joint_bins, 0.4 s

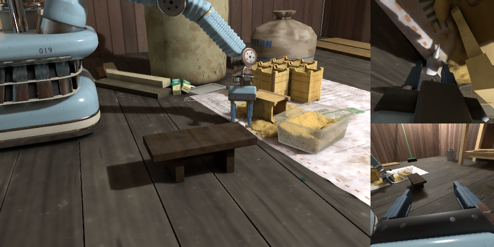R joints 33 57 5 124 92 65 -18, 466 -106 288, 49 87 -7, 87 -48 12, 94. L joints 64 78 -24 44 51 54 51, 328 700 19, 34 -19 -92, 49 87 0, 46. Torso joints 71. Camera 1361 194 468, -89 26 -37, 29 96 -4

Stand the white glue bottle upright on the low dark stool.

128 128 128 128 128 128 128 255 128 129 127 126 127 130 129 105 128
